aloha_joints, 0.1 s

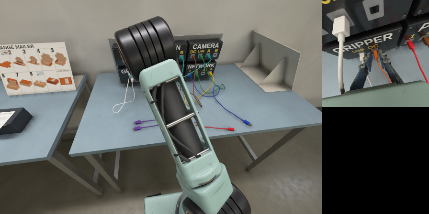R joints -31 38 -20 88 -2 14 21, 745 159 86, 68 0 -73, 0 -100 0, 25. Torso joints 270. Base. Head -8 45. Camera 1 124 558, 70 -10 -71, -14 -99 0
[-0.538, 0.663, -0.354, 1.544, -0.042, 0.245, 0.372, 0.18, 0.270, 0.000, 0.000, 0.000, -0.139, 0.787]

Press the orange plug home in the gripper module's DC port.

[-0.537, 0.664, -0.353, 1.545, -0.042, 0.242, 0.371, 0.18, 0.270, 0.000, 0.000, 0.000, -0.140, 0.789]
